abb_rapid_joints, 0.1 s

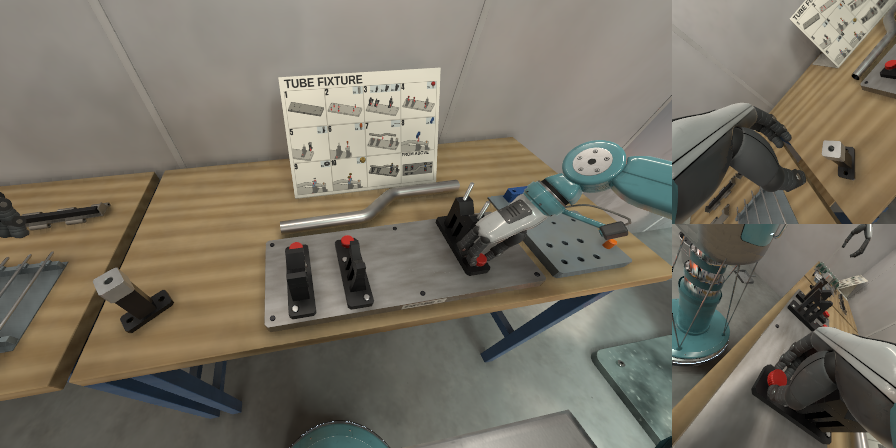R joints 70 81 -72 104 119 -68 -75, 393 -350 911, 0 -1 -100, 4 100 -1, 19, tips 15 29 124, 22 65 125, 4 63 125. L joints 143 93 -108 131 88 -79 30, 396 360 1098, 0 0 -100, -98 17 0, 47, tips 15 -16 125, 24 -77 126, 6 -78 125. Torso joints 285. Base. Camera 154 -13 1338, 66 -11 -75, -17 -99 0
T_ROB_R: MoveAbsJ [69.7,80.9,-72.4,103.9,118.7,-67.9,-74.9], vmax, fine, tool0;
T_ROB_R: g_MoveTo 19.4;
T_ROB_R: Set_thumb [14.8,29.3,123.8];
T_ROB_R: Set_index [21.8,64.6,125.4];
T_ROB_R: Set_middle [3.8,62.8,125.2];
T_ROB_L: MoveAbsJ [143.0,93.3,-108.1,131.3,87.8,-78.9,29.9], vmax, fine, tool0;
T_ROB_L: g_MoveTo 46.6;
T_ROB_L: Set_thumb [15.0,-15.9,124.5];
T_ROB_L: Set_index [23.8,-77.4,125.7];
T_ROB_L: Set_middle [6.2,-77.6,125.1];
Set_torso [284.7];
Set_base [0.0,0.0,0.0];

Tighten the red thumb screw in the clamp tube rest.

T_ROB_R: MoveAbsJ [66.6,88.9,-72.9,114.2,111.3,-49.8,-50.5], vmax, fine, tool0;
T_ROB_R: g_MoveTo 4.1;
T_ROB_R: Set_thumb [17.8,48.3,117.8];
T_ROB_R: Set_index [20.9,49.6,120.4];
T_ROB_R: Set_middle [4.3,54.1,121.6];
T_ROB_L: MoveAbsJ [143.0,93.2,-108.1,131.3,87.7,-78.9,29.9], vmax, fine, tool0;
T_ROB_L: g_MoveTo 47.3;
T_ROB_L: Set_thumb [15.2,-15.1,124.5];
T_ROB_L: Set_middle [6.2,-77.7,125.1];
